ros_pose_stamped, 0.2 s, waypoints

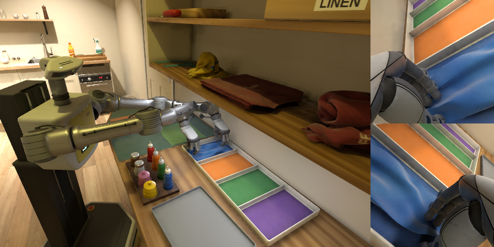R 643 152 23, 1 -1 -100, 59 -81 1, 33, tips 15 26 134, 26 75 136, 7 75 136, -11 44 71. L 811 240 23, 0 0 -100, -64 77 0, 22, tips 15 -32 134, 25 -70 136, 7 -70 135, -11 -43 71. Base. Camera 605 -822 699, -1 89 -46, 100 2 2
right_pose: {position: {x: 0.6431, y: 0.1522, z: 0.0231}, orientation: {x: 0.951, y: 0.309, z: 0.003, w: 0.004}}
right_gripper: {position: 0.0328}
right_thumb: {thumb_x: 0.0146, thumb_y: 0.0262, thumb_z: 0.1342}
right_index: {index_x: 0.0257, index_y: 0.0752, index_z: 0.1355}
right_middle: {middle_x: 0.0070, middle_y: 0.0752, middle_z: 0.1355}
right_ring: {ring_x: -0.0107, ring_y: 0.0436, ring_z: 0.0712}
left_pose: {position: {x: 0.8107, y: 0.2396, z: 0.0227}, orientation: {x: -0.342, y: 0.940, z: 0.001, w: 0.003}}
left_gripper: {position: 0.0217}
left_thumb: {thumb_x: 0.0155, thumb_y: -0.0317, thumb_z: 0.1342}
left_index: {index_x: 0.0254, index_y: -0.0697, index_z: 0.1356}
left_middle: {middle_x: 0.0068, middle_y: -0.0697, middle_z: 0.1352}
left_ring: {ring_x: -0.0107, ring_y: -0.0434, ring_z: 0.0712}
base: {forward: 0.0000, left: 0.0000, turn_left: 0.000}

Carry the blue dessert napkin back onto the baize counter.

right_pose: {position: {x: 0.6431, y: 0.1522, z: 0.0232}, orientation: {x: 0.951, y: 0.309, z: 0.003, w: 0.004}}
right_gripper: {position: 0.0213}
right_thumb: {thumb_x: 0.0157, thumb_y: 0.0322, thumb_z: 0.1342}
right_index: {index_x: 0.0257, index_y: 0.0680, index_z: 0.1356}
right_middle: {middle_x: 0.0070, middle_y: 0.0685, middle_z: 0.1355}
right_ring: {ring_x: -0.0107, ring_y: 0.0438, ring_z: 0.0706}
left_pose: {position: {x: 0.8106, y: 0.2399, z: 0.0233}, orientation: {x: -0.342, y: 0.940, z: -0.003, w: 0.003}}
left_gripper: {position: 0.0108}
left_thumb: {thumb_x: 0.0165, thumb_y: -0.0367, thumb_z: 0.1342}
left_index: {index_x: 0.0254, index_y: -0.0626, index_z: 0.1356}
left_middle: {middle_x: 0.0068, middle_y: -0.0638, middle_z: 0.1353}
left_ring: {ring_x: -0.0107, ring_y: -0.0434, ring_z: 0.0713}
base: {forward: 0.0006, left: -0.0004, turn_left: 0.000}
